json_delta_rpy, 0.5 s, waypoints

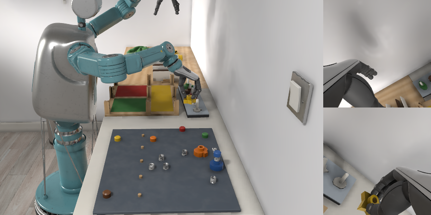R 542 -386 129, 3 -2 -100, 95 -32 3, 17, tips 15 28 124, 21 60 125, 4 60 125. L 562 81 413, 0 0 -100, -100 0 0, 96, tips 15 12 123, 21 -106 124, 4 -106 125. Base. Camera 103 -1614 652, 23 88 -41, 97 -25 0

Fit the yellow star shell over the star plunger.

{"right": {"position": {"x": 79.7, "y": 142.4, "z": -3.5}, "rotation": {"roll": -0.1, "pitch": -0.1, "yaw": 5.9}, "grip": 0.02, "thumb": {"thumb_x": 0.8, "thumb_y": 7.6, "thumb_z": -1.8}, "index": {"index_x": -0.4, "index_y": -4.9, "index_z": -1.6}, "middle": {"middle_x": 0.1, "middle_y": -1.7, "middle_z": -0.8}}, "left": {"position": {"x": -0.8, "y": -0.1, "z": 0.8}}, "base": {"forward": 0.1, "left": -0.1, "turn_left": 0.0}}
